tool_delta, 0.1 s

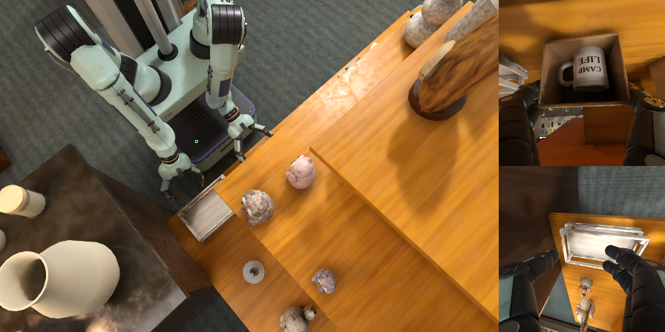R -326 1114 279, 6 92 -38, 77 20 60, 80, tips 0 -52 177, 15 51 178, -15 51 178. L -47 1196 453, 54 60 -59, 75 -1 67, 131, tips 0 80 178, 15 -73 180, -15 -72 179. Camera 1301, -7 95 31, 100 7 0

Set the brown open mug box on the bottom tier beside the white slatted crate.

R500500500500500500501t500499500i500500500m500500500 L502500502500500500485t500486503i500520502m500516502
